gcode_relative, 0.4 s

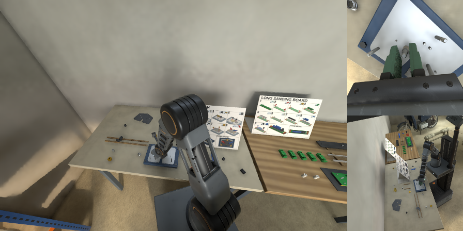R 424 140 918, 36 18 -92, 43 -90 0, 18. Base. Camera 20 145 1615, 71 -19 -68, -26 -97 0

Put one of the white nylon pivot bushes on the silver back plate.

G91 G1 X-0.3 Y-0.8 Z9.1 A-0.6 B1.2 C0.0 S17.6
